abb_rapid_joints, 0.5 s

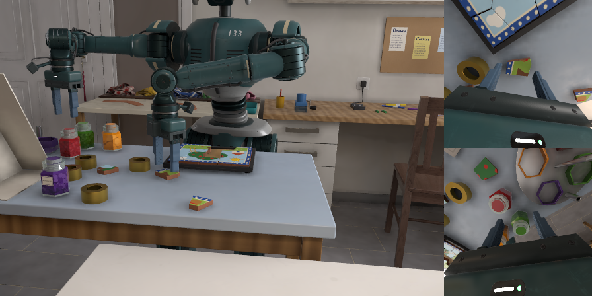R joints 95 83 -92 116 -88 93 47, 369 -389 124, 0 0 -100, -24 -97 0, 61. L joints 87 9 -98 79 -91 81 37, 477 -14 36, 0 0 -100, 55 83 0, 65. Torso joints 355. Base. Camera 1349 394 343, -92 -28 -27, -29 96 2
T_ROB_R: MoveAbsJ [95.5,83.0,-91.8,115.8,-87.7,93.2,46.9], vmax, fine, tool0;
T_ROB_R: g_MoveTo 61.2;
T_ROB_L: MoveAbsJ [87.1,9.1,-98.4,79.2,-91.0,80.7,36.9], vmax, fine, tool0;
T_ROB_L: g_MoveTo 65.4;
Set_torso [355.2];
Set_base [0.0,0.0,0.0];

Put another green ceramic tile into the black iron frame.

T_ROB_L: MoveAbsJ [85.7,8.8,-99.2,78.4,-92.1,79.4,36.7], vmax, fine, tool0;
Set_base [0.1,-0.1,0.0];
